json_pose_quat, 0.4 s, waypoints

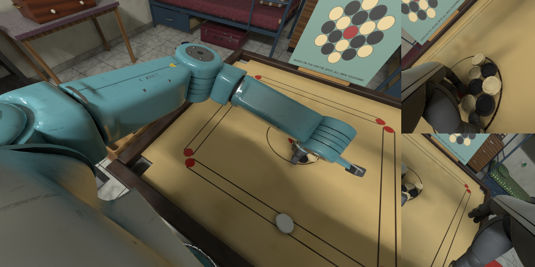R 526 -212 871, 0 0 -100, 100 0 0, 96, tips 15 -12 123, 21 106 124, 4 106 125. L 608 5 696, 0 0 -100, -97 -26 0, 25, tips 17 -19 107, 17 -75 107, 6 -43 74. Camera 222 49 1142, 44 40 -81, 67 -74 0
{"right": {"position": [0.526, -0.212, 0.871], "rotation": [0.000, 0.707, 0.707, 0.000], "gripper": 0.096, "thumb": [0.015, -0.012, 0.123], "index": [0.021, 0.106, 0.124], "middle": [0.004, 0.106, 0.125]}, "left": {"position": [0.608, 0.005, 0.696], "rotation": [0.001, -0.793, 0.609, 0.001], "gripper": 0.025, "thumb": [0.017, -0.019, 0.107], "index": [0.017, -0.075, 0.107], "middle": [0.006, -0.043, 0.074]}}

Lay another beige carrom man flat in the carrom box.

{"right": {"position": [0.526, -0.212, 0.870]}, "left": {"position": [0.608, 0.006, 0.694], "gripper": 0.017, "thumb": [0.017, -0.024, 0.107], "index": [0.017, -0.068, 0.108], "middle": [0.006, -0.043, 0.073]}}
